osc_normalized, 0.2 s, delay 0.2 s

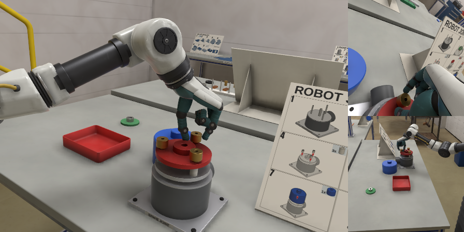R 566 -620 151, 1 1 -100, 83 -56 0, 17, tips 16 24 124, 15 69 125, 6 44 66, -10 42 58, -21 40 53. Base. Camera 79 -900 387, 77 54 -33, 60 -80 8

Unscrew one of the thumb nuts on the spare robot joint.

[-0.006, -0.003, -0.003, 0.013, 0.009, -0.389, 0.62, 0.000, 0.000, 0.000, 0.000, 0.000, 0.000, 0.000, -0.003, 0.011, 0.001, 0.001, 0.006, -0.002, 0.005, 0.008, 0.000, 0.000, 0.000]
